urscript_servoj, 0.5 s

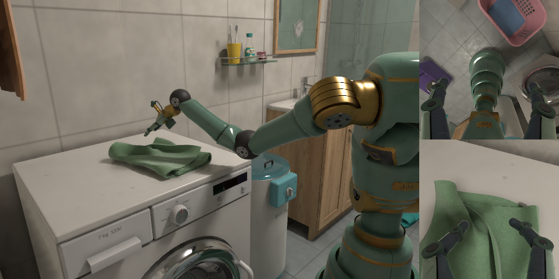R joints -34 37 126 76 14 -77 90, -226 -670 937, -31 -68 -67, -93 36 7, 44, tips 0 -28 96, 0 27 97. L joints 100 18 -69 102 -82 111 -4, 357 -4 1022, 0 0 -100, 0 -100 0, 83, tips 0 50 96, 0 -49 97. Torso joints 311. Camera 711 -394 1204, -95 -8 -30, -7 100 -3
servoj([-0.5977, 0.6380, 2.2014, 1.3233, 0.2463, -1.3526, 1.5682]) # right
rq_move(121) # right
set_thumb([0.000, -0.028, 0.096]) # right
set_index([0.000, 0.027, 0.097]) # right
servoj([1.7448, 0.3144, -1.2034, 1.7733, -1.4258, 1.9362, -0.0734]) # left
rq_move(0) # left
set_thumb([0.000, 0.050, 0.096]) # left
set_index([0.000, -0.049, 0.097]) # left
set_torso([0.311])

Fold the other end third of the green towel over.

servoj([-0.6948, 0.6525, 2.2509, 1.1689, 0.4589, -1.2914, 1.2710]) # right
rq_move(156) # right
set_thumb([0.000, -0.024, 0.097]) # right
set_index([0.000, 0.023, 0.096]) # right
